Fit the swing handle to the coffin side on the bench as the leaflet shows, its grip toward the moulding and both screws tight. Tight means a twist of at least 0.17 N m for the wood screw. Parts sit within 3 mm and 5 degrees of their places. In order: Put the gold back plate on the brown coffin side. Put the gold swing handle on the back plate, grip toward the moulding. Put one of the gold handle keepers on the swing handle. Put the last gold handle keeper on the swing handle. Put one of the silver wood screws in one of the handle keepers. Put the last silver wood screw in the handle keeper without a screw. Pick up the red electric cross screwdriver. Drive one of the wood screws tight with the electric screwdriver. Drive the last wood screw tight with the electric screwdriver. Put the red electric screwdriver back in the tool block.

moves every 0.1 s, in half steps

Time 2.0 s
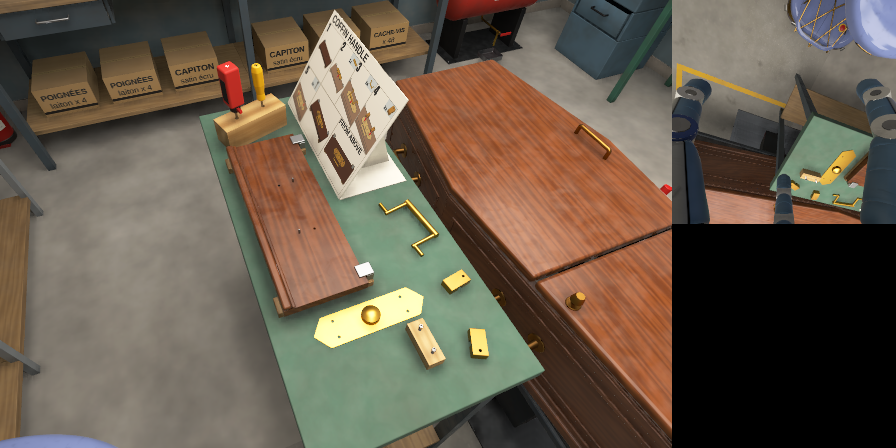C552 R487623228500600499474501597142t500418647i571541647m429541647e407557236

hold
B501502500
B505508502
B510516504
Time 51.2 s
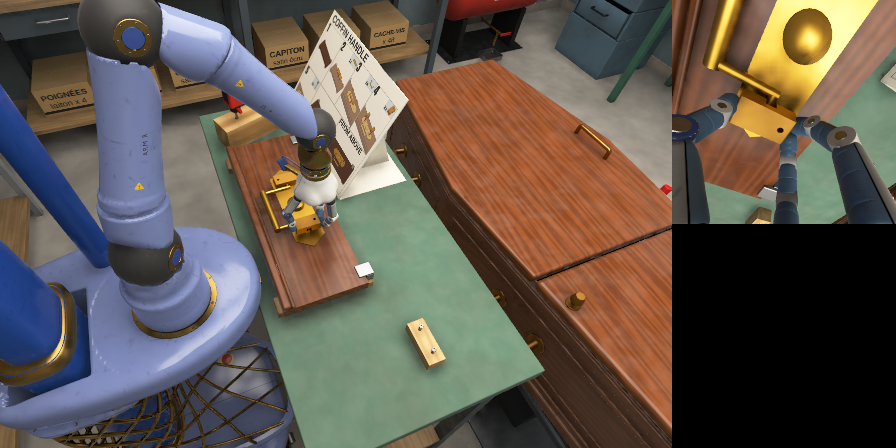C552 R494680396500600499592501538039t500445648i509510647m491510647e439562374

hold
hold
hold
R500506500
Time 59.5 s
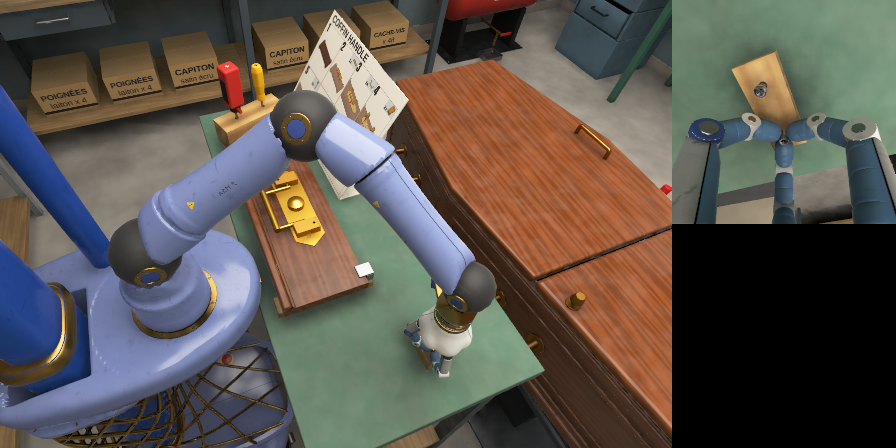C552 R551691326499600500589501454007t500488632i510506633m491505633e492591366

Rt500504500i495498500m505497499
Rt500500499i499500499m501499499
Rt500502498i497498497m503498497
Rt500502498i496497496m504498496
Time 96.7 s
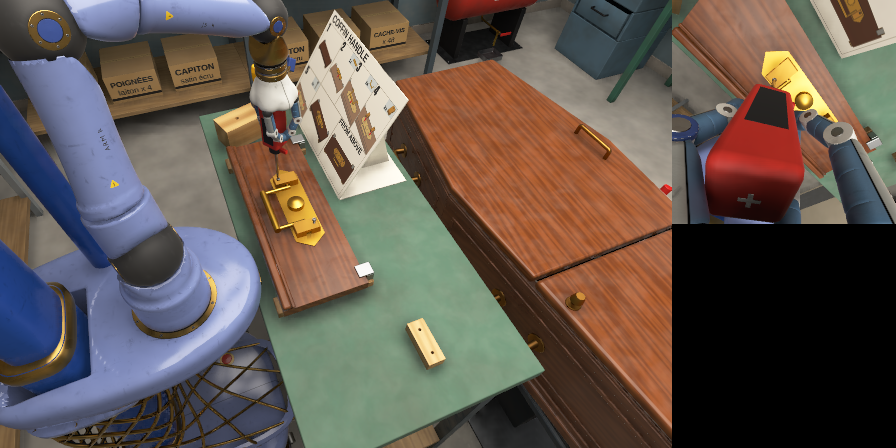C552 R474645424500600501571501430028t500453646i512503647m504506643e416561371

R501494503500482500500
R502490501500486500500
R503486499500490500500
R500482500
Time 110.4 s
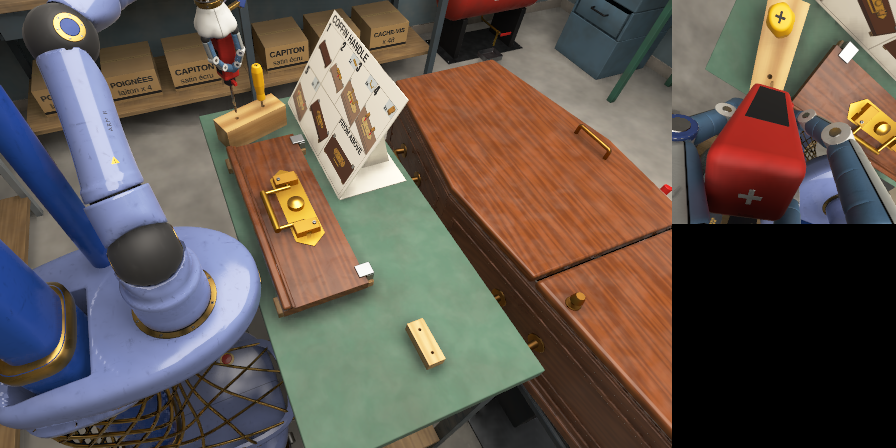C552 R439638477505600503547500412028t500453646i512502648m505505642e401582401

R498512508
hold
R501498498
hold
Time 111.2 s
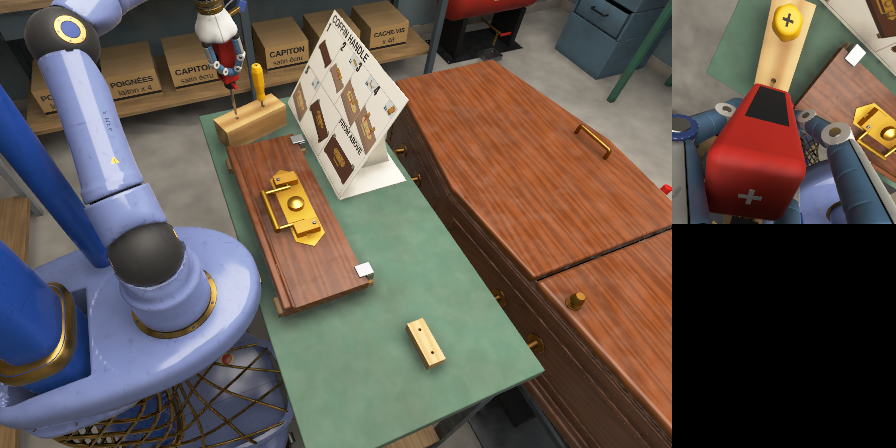C552 R439642478505600504547501412028t500452646i512502648m505505642e400583402

R499520497500502500500
R501526498
R500532500500500500500
R500540500i465477467
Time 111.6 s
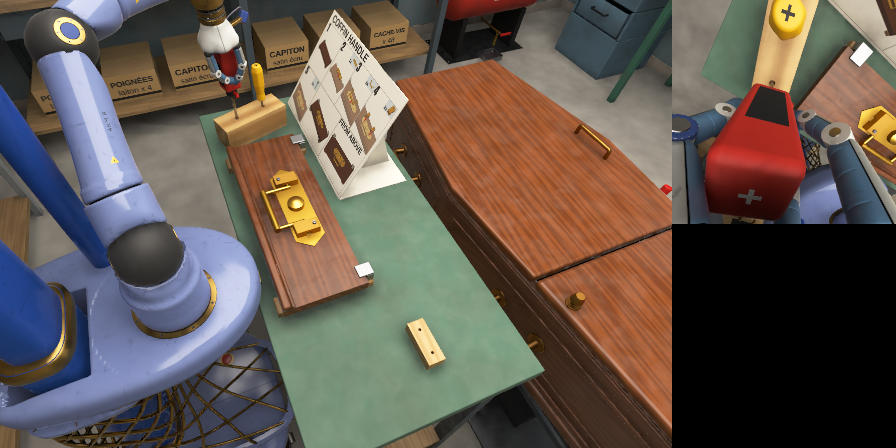C552 R439648478505600503546500411028t500452646i512502648m505505642e399584403

R500544500
R501542498
R500536500
R500524500
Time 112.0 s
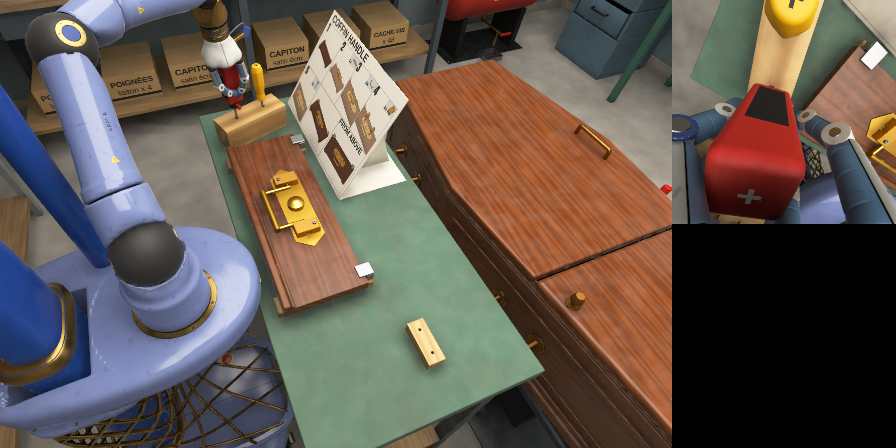C552 R439657478505600503547500412028t500452646i512502648m505505642e397587404

R501514498
hold
hold
R498498499
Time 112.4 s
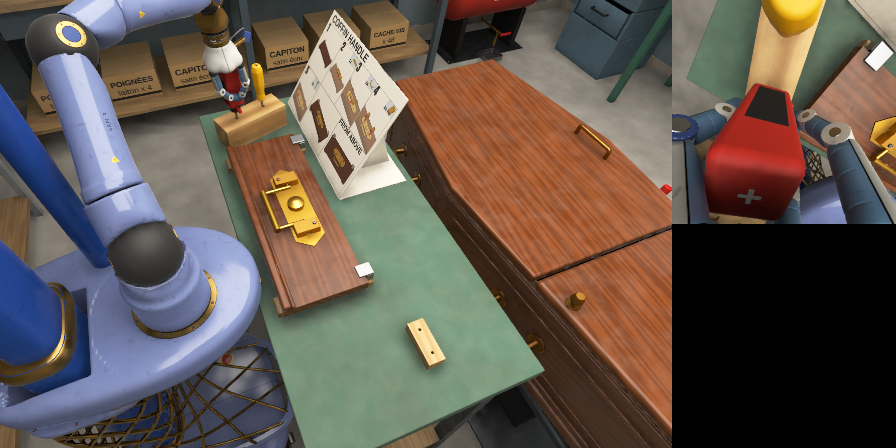C552 R439659478505600503547500411028t500452646i512502648m505505642e397587405

hold
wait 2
Rt500517497i481486486m512489489
R500498500t500499500i499500500m501500500
Ri501500500m499500500
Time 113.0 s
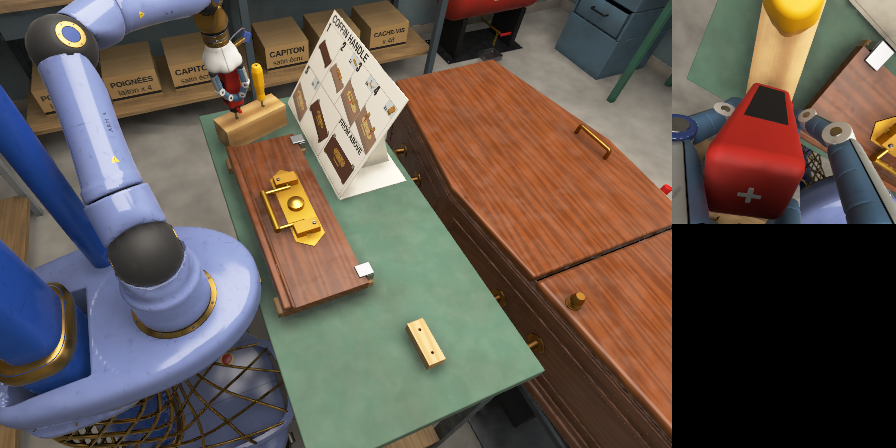C552 R439659478505600503547500411031t500450646i514503649m505506642e397587405

Rt500499500i501501500m498501500
Rt500499500i501501499m497500500
Rt500498500i501501499m497501500
Rt500492500i507506498m485505502
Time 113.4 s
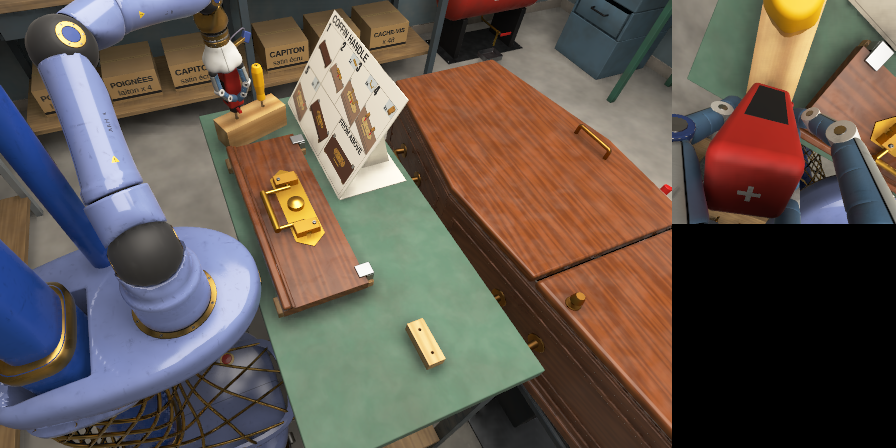C552 R439659478505600503547500411034t500448646i516504648m502507642e397587404

Rt500485500i515512498m473512503
Rt500483500i523517499m462515503
Rt500485500i527519499m461517502
Rt500484500i525516499m468514501
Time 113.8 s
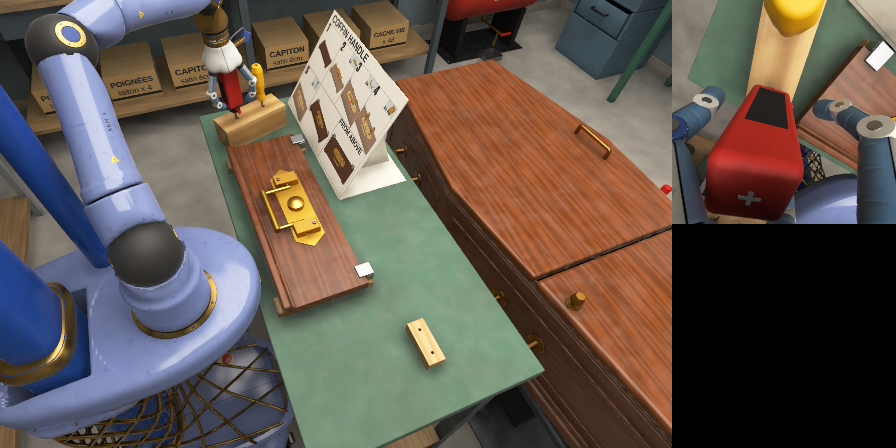C552 R439659478505600503547501411091t500429646i540522647m463523646e397587404

Rt500490501i518511500m479510501
Rt500494500i510506500m489506500
Rt500499500i504503500
Rt500502500
Rt500503500
Rt500505500
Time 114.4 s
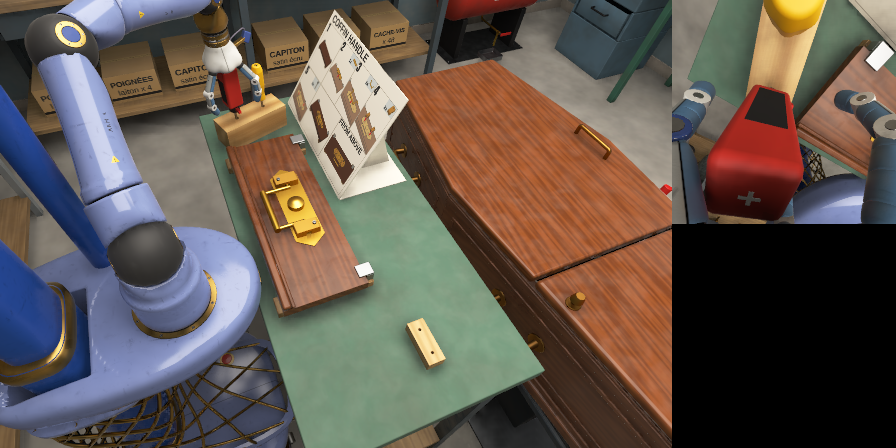C552 R439659478505600503547501411117t500422647i553530647m447531647e397587404

Rt500505500e516486495
Rt500505500e533472489
R503498499500500500500t500505500e537470489
R501488498t500505500e533474488
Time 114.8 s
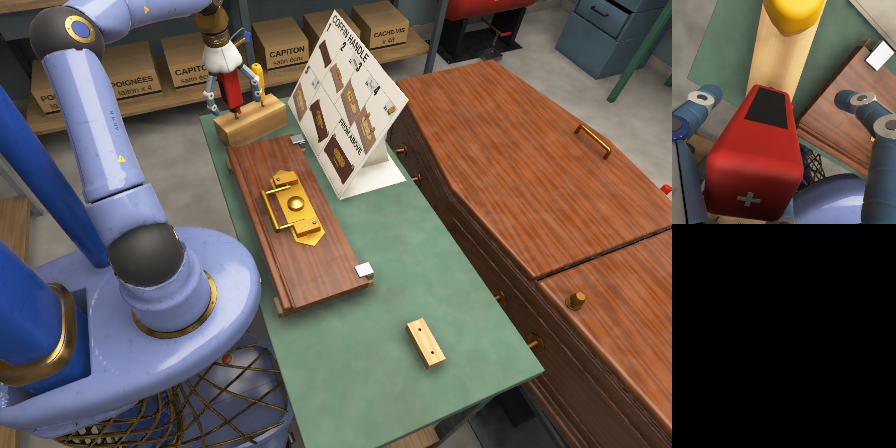C552 R439659478505600503546500411113t500429647i553531647m447531647e402583403

R500470500t500505500e527478488
R500444500t500504500
R500420500t500504500
R501404498t500504500
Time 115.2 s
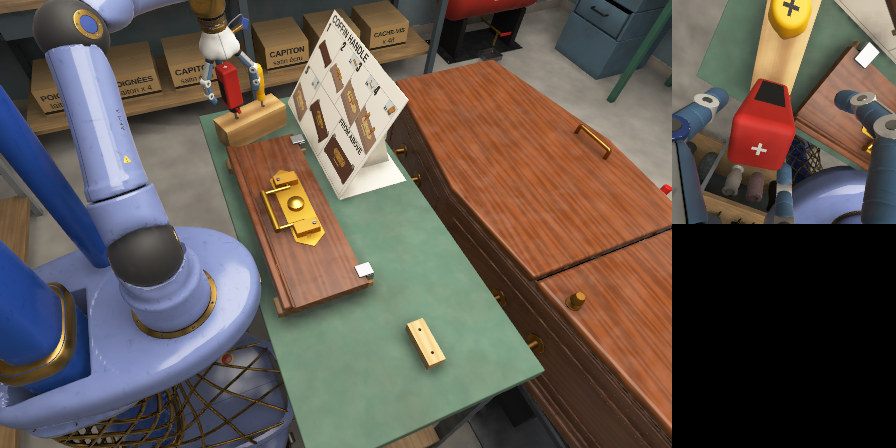C552 R439649478505600503547501411109t500434647i553531647m447531647e406578400

R500398494t500504500
R495410471
R487436437
R484464419
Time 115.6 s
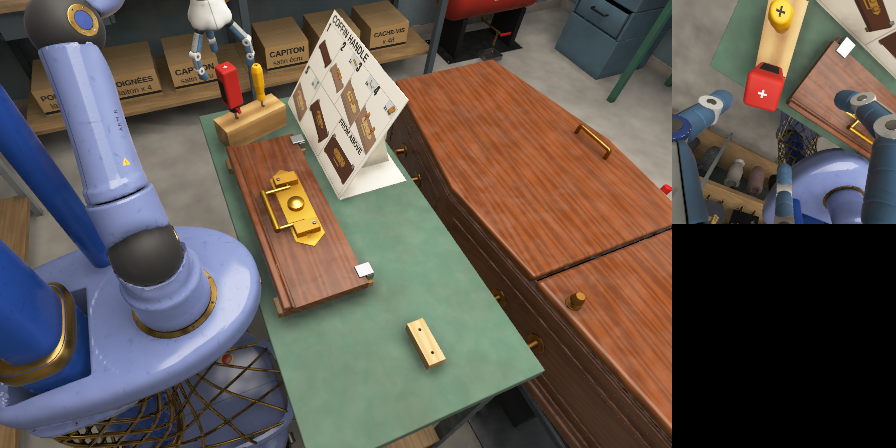C552 R438631472505600504546501411107t500438647i553531647m447531647e408572392

R486484424
R491496449
R495500475
hold
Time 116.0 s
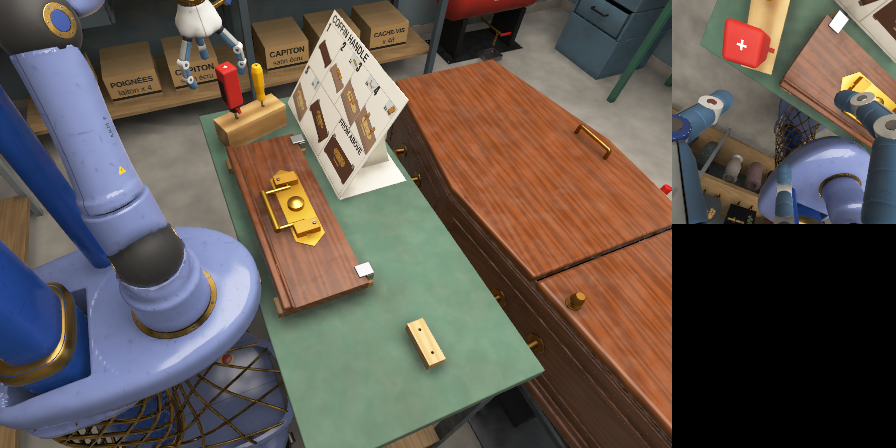C552 R436629460505600504546501411107t500438647i553531647m447531647e409565380

hold
hold
hold
hold
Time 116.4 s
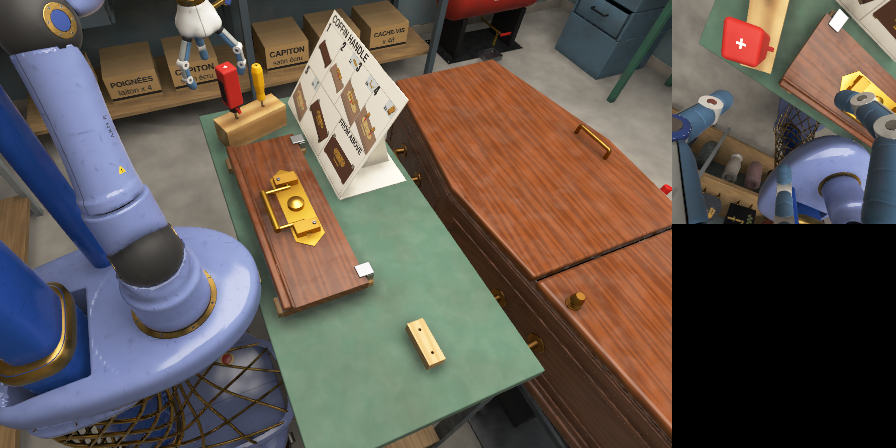C552 R436629460505600503546500411107t500438647i553531647m447531647e409566380

hold
hold
hold
hold
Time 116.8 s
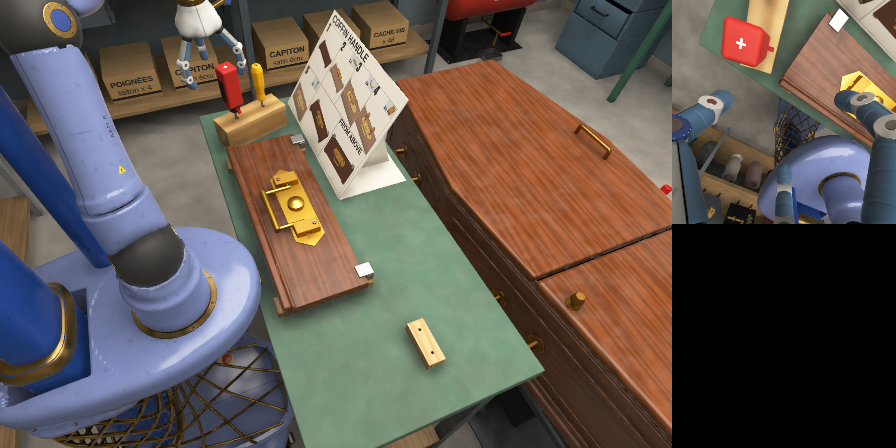C552 R436629460505600503546500411107t500438647i553531647m447531647e409566380

hold
hold
hold
hold
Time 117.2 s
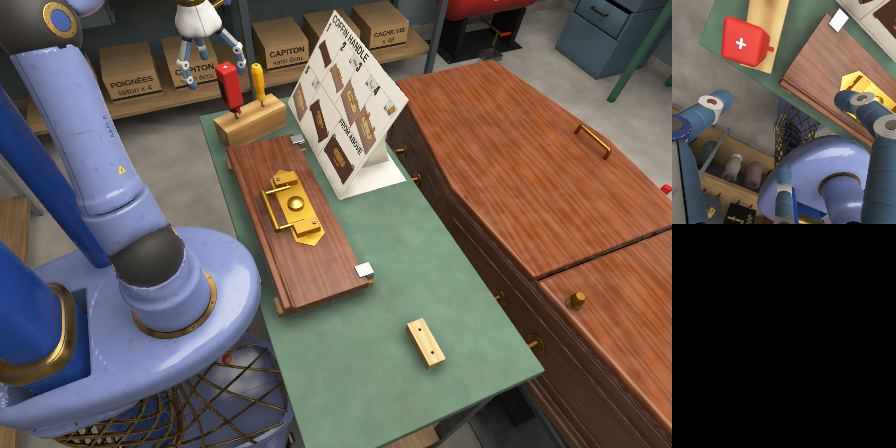C552 R436629460505600503546500411107t500438647i553531647m447531647e409566380

done
